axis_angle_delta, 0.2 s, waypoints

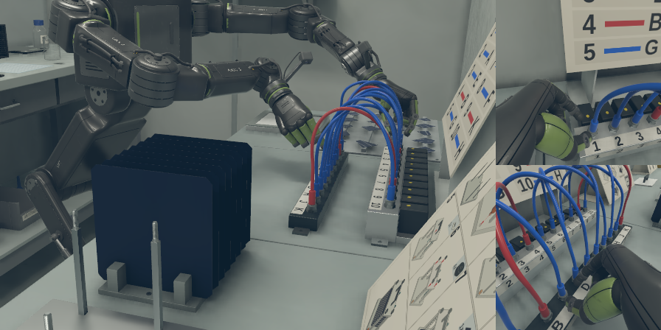R 591 -6 67, 55 30 -78, 56 -82 7, 9, tips 15 31 124, 15 64 125, 6 46 64, -10 43 58, -23 42 52. L 707 143 90, 27 -56 -78, -93 -37 -5, 9, tips 16 -30 124, 16 -63 125, 7 -44 66, -10 -42 59, -22 -41 53. Base. Camera 1102 -1060 391, -53 79 -31, 83 56 2

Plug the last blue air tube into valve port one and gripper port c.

right position: -2.4 -1.7 2.6; rotation: -0.39 0.25 0.88 7.4; gripper: 0.9; thumb: -0.1 0.0 0.0; index: 0.0 0.0 0.0; middle: 0.0 -0.2 0.8; ring: 0.0 -0.3 0.7; little: 0.1 -0.2 0.6
left position: -1.7 2.4 2.7; rotation: 0.82 0.35 -0.45 3.4; gripper: 0.9; thumb: 0.0 0.1 0.0; index: -0.1 0.0 0.0; middle: 0.0 0.0 0.5; ring: 0.0 0.1 0.4; little: 0.1 0.1 0.4
base: 0.0 0.0 0.0
